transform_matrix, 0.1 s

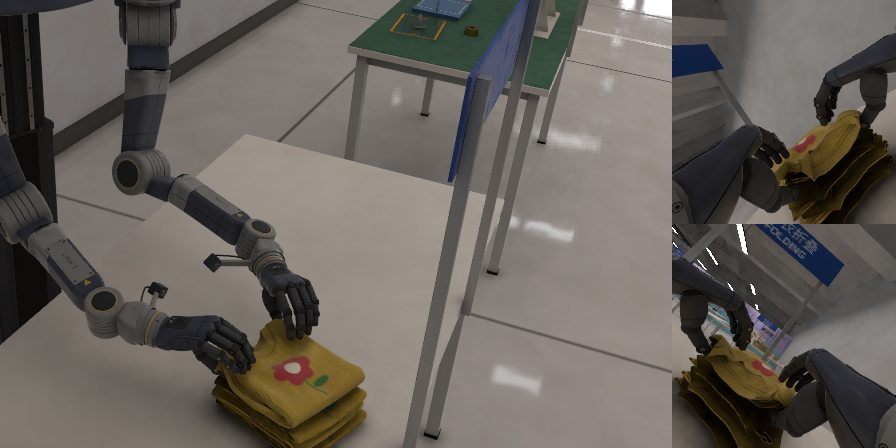R 639 -55 90, 68 32 -66, 60 28 75, 36, tips 15 21 124, 21 73 126, 4 73 125, -13 73 122, -28 75 110. L 638 71 89, 67 -33 -67, -60 29 -74, 36, tips 15 -22 124, 21 -73 126, 4 -73 125, -13 -73 122, -28 -75 110. Base. Camera 1438 -899 1051, -52 69 -50, 76 64 11
right matrix: -0.423 0.597 0.682 0.639 0.906 0.278 0.319 -0.055 0.001 0.753 -0.658 0.090; gripper: 0.036; thumb: 0.015 0.021 0.124; index: 0.021 0.073 0.126; middle: 0.004 0.073 0.125; ring: -0.013 0.073 0.122; little: -0.028 0.075 0.110
left matrix: -0.437 -0.605 0.666 0.638 -0.899 0.289 -0.328 0.071 0.006 -0.742 -0.670 0.089; gripper: 0.036; thumb: 0.015 -0.022 0.124; index: 0.021 -0.073 0.126; middle: 0.004 -0.073 0.125; ring: -0.013 -0.073 0.122; little: -0.028 -0.075 0.110
base: 0.000 0.000 0.000

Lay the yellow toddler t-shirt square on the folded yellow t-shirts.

right matrix: -0.423 0.598 0.681 0.637 0.906 0.279 0.318 -0.056 0.000 0.752 -0.660 0.091; gripper: 0.062; thumb: 0.015 0.002 0.124; index: 0.021 0.081 0.126; middle: 0.004 0.080 0.125; ring: -0.013 0.081 0.122; little: -0.028 0.083 0.110
left matrix: -0.437 -0.606 0.665 0.637 -0.899 0.290 -0.327 0.071 0.005 -0.741 -0.672 0.091; gripper: 0.061; thumb: 0.015 -0.004 0.124; index: 0.021 -0.080 0.125; middle: 0.004 -0.081 0.125; ring: -0.013 -0.081 0.122; little: -0.028 -0.082 0.110
